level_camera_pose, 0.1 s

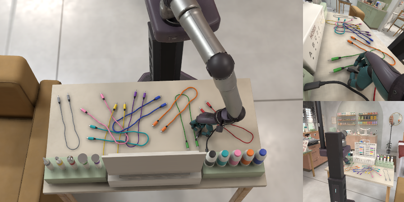R 200 1769 706, -20 93 -32, -85 0 52, 12, tips 17 28 106, 17 67 108, 6 43 74, -10 40 66, -22 39 60. Base. Camera 2581, -1 90 44, 100 1 0
R550942426480593468415500552012t500500500i500500500m500500500r500500500l500500500 B500500500

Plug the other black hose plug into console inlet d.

R550946425481593468414500551012
